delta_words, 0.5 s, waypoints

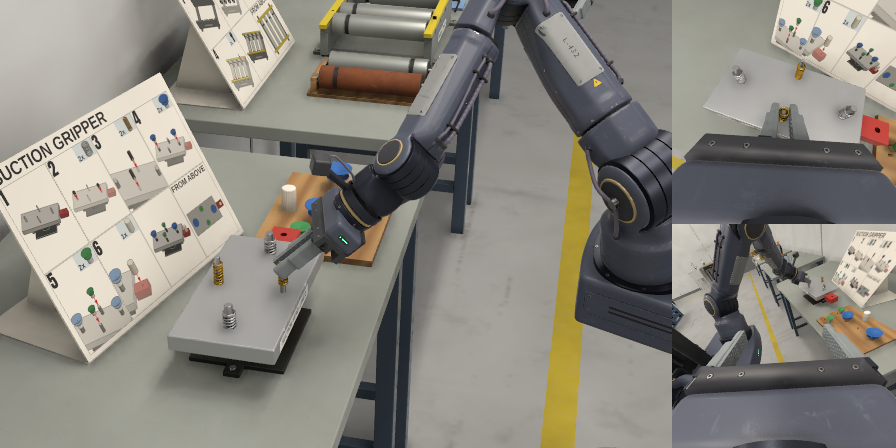R 352 631 1832, -43 27 -86, -85 20 49, 110. L -66 822 1340, -75 67 -4, -5 0 100, 14. Camera 951, 0 49 87, 100 -1 0

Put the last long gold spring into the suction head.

R right 0 L left 1 down 13 tipaway 0 close 6
